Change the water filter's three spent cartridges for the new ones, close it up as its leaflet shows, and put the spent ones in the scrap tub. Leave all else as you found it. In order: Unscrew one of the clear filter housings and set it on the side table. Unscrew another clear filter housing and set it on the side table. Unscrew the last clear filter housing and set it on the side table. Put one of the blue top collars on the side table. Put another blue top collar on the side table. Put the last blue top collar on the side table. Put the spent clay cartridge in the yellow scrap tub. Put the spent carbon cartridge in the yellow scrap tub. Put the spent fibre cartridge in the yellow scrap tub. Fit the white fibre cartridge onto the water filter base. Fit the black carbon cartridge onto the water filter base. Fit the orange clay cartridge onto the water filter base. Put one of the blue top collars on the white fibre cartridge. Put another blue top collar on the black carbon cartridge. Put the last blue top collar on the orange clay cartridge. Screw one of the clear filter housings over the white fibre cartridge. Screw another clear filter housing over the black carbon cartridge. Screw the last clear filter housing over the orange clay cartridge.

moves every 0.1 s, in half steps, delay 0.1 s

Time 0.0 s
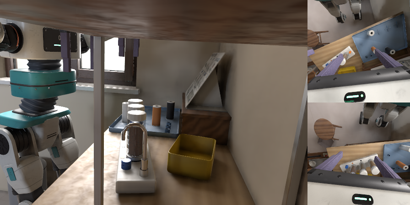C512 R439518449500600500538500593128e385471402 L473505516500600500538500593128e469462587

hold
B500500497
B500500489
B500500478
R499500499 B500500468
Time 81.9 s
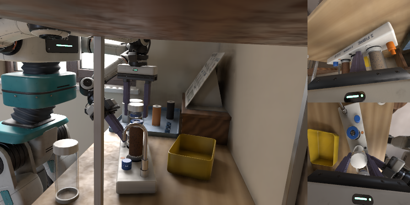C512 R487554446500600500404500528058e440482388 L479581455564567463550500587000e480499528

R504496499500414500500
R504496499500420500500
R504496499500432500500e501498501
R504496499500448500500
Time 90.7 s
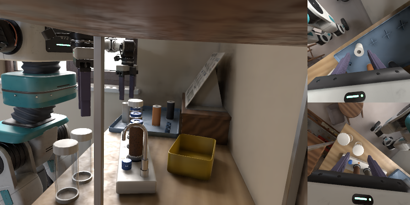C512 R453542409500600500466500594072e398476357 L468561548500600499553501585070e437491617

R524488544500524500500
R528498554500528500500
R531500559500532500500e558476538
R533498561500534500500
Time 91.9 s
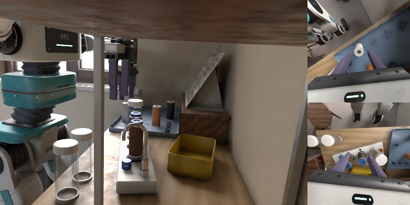C512 R473538446499600499535501594072e430465383 L468561548500600499553500585070e437491617

R533498558501534499500
R531496559501532499500
R529498559501530499500
R527498555501530499500e523492556
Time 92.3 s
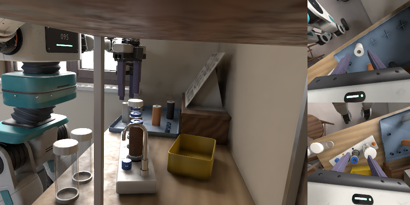C512 R479538457499600500555501583072e438464395 L468561548500600499553500585070e437491617

R524502544500526500500
R519506532501518499500
R514520523501512499500
R510530516500508497500
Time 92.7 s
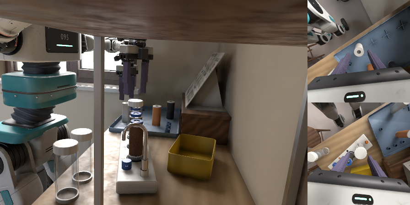C512 R485539468499600500571500570072e442463405 L468561549500600499553500585070e437491617

R504530507499504499500
R499522501500502500500
R499512499
hold
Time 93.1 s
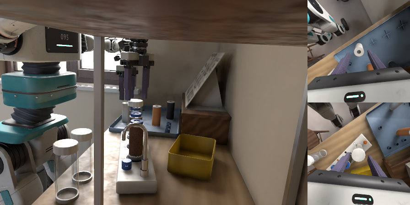C512 R485544469499600500573500568072e444466407 L468561548500600499553501585070e437491617

hold
R500500500
R500502500500500500503
R500506500
R500514500
R499526501500500500495
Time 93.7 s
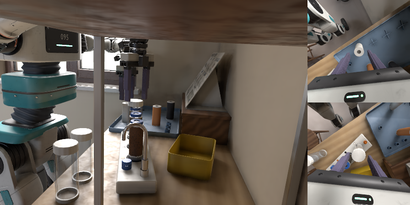C512 R485545469500600500573500568075e444466407 L468561548500600499553501585070e437491617

R499534501
R499538501e504512501
R499536501500500500505
R499528501
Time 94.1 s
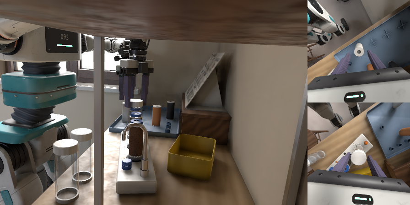C512 R485552469500600500573500568070e445469407 L468561548500600499553501585070e437491617

R497518500
R500510500
hold
R500500500
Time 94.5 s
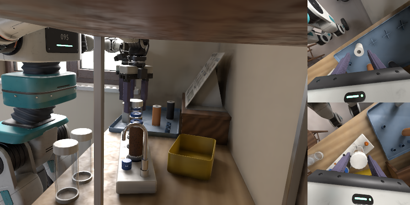C512 R485556469499600500573500568070e446471408 L468561548500600499553501585070e437491617

hold
R500498500500500500460
R500500500500500500460
R500500500500500500460
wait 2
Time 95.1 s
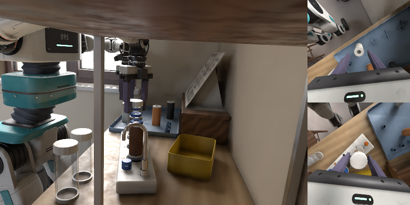C512 R485557469499600500573500568070e446471408 L468561548500600499553501585070e437491617

R500500500501500499490
R500500500501500499490
R500500500500500500490
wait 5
R500500500501488499500
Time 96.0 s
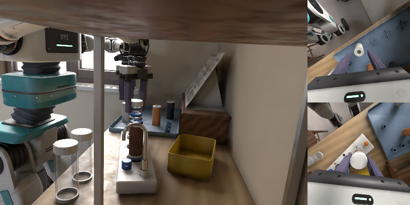C512 R485557469499600500573501568058e446471408 L468561548500600499553501585070e437491617

R501498499501476499500
R501498499500462500500
R501498499500452500500
R500498500501438499500e500504497
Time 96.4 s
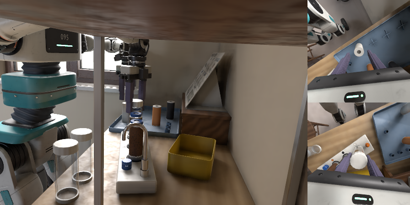C512 R485556469499600500557500582058e446472407 L468561548500600499553501585070e437492617

R500498500500426500500
R500498500500414500500
R500498500500402500500e503512494
R501498501500398500500
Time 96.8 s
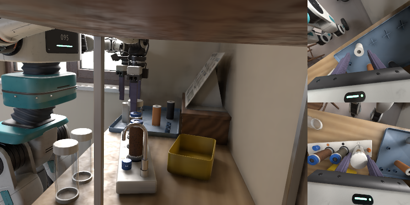C512 R485556469500600500502500600058e446475406 L468561548500600499553501585070e437492617

R501498501500398500500
R501498501500398500500e500510497
R501498501500396500500
R501498501500396500500
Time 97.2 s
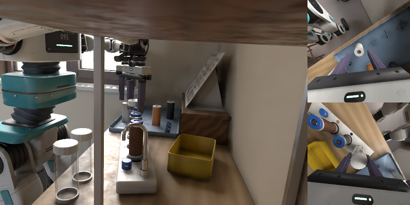C512 R485556469500600499431500572058e447477405 L468561548500600499553500585070e437491617

R500498503500398500500e503508500
R500498503500398500500
R500498503500396500500
R500498503500396500500e501506501
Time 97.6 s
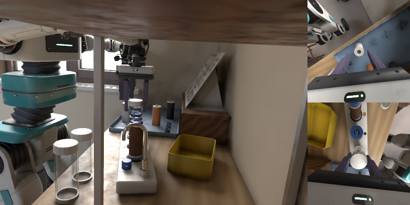C512 R485556469500600500400500503058e447480404 L468561548500600499553501585070e437491617

R500498503500398500500
R499498501500398500500 L500500500
R499498501500396500500e501506501
R499498501500396500500
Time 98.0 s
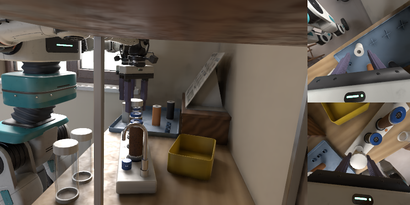C512 R485556469501600500427500432058e447482404 L468561548500600499553501585070e437491617

R499498501500398500500
R499498501500398500500e501504501
R497498500500398500500
R497498500500408500500
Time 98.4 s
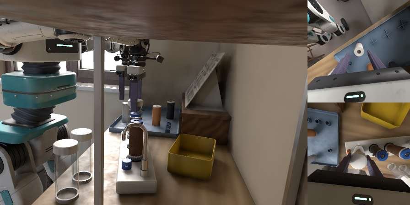C512 R485556469500600500496500400058e447483404 L468561548500600499553501585070e437491617

R497498500500420500500
R497498500500432500500e500500500
R497498500500444500500
R499498499500458500500
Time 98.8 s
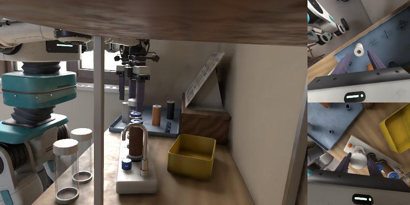C512 R485556469500600501551500414058e448485404 L468561548500600499553501585070e437491617

R499498499500472500500
R499498499500486500500
hold
hold
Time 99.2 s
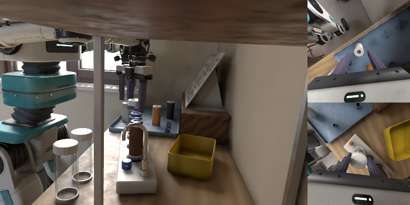C512 R485556469500600501565500424058e448485404 L468561548500600499553501585070e437491617

R499498499500500500514
R499498499500500500511
hold
hold
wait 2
